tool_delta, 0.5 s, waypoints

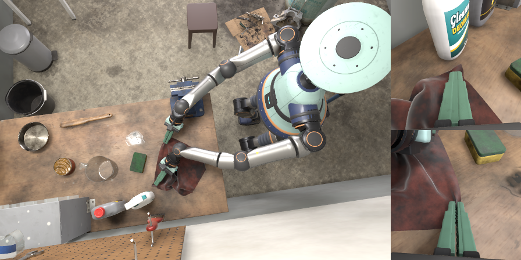R -137 1337 204, -37 73 -57, -84 -2 54, 2. L -178 1338 -5, -51 56 -65, -79 -1 62, 0. Camera 1353, 1 98 19, 100 -1 0

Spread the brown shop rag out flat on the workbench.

R488502508500497501499 L497500504500499501530
